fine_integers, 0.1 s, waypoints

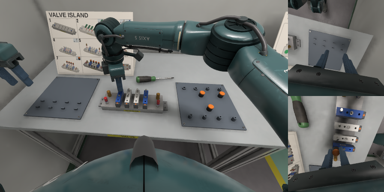R 474 100 79, -1 0 -100, -96 -27 0, 21. L 415 409 155, 1 0 -100, 7 100 0, 45. Base. Head 0 48. Camera 108 0 425, 67 0 -74, 0 -100 0
47422,9953,7886,25061,-18935,-106,2086,41538,40938,15471,1159,31307,-15,4515,0,0,0,-2,8384

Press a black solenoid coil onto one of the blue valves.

47435,10052,7135,25085,-18812,20,1046,41543,40941,15470,1161,31307,-16,4515,21,-48,4,-60,8352
